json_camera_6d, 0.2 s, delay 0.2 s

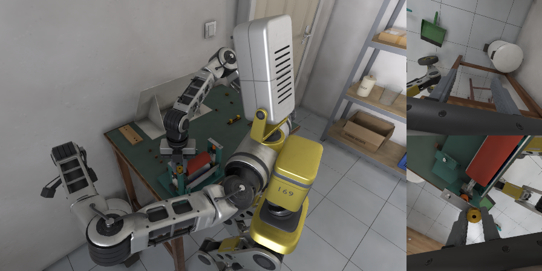R -83 116 818, -2 76 65, 100 0 2, 24. L -375 210 765, -3 76 65, -68 -49 55, 60. Base. Camera 805, 2 -76 -65
{"right": {"position": [-0.083, 0.116, 0.818], "rotation": [-0.013, -0.647, 0.763, 1.000, 0.003, 0.020], "gripper": 0.024}, "left": {"position": [-0.375, 0.210, 0.765], "rotation": [-0.737, 0.425, -0.525, -0.675, -0.494, 0.548], "gripper": 0.060}, "base": [0.000, 0.000, 0.000]}

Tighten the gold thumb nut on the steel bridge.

{"right": {"position": [-0.083, 0.116, 0.820], "rotation": [-0.010, -0.646, 0.763, 1.000, 0.005, 0.018], "gripper": 0.037}, "left": {"position": [-0.375, 0.210, 0.765], "rotation": [-0.737, 0.426, -0.525, -0.675, -0.494, 0.548], "gripper": 0.060}, "base": [0.000, 0.000, 0.000]}
